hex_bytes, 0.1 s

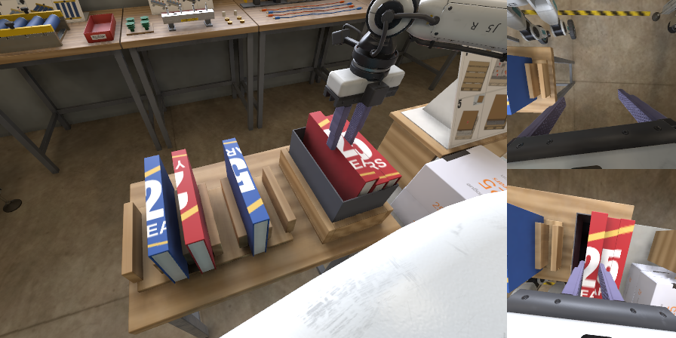R 201 361 394, -1 100 0, 95 0 32, 34. L -524 259 140, 0 100 0, -88 0 -47, 128. Base. Head -28 49. Camera 559, 0 76 65, 100 0 0

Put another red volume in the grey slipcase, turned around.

80180082C800800800FFF800800800800800800000800800800800800
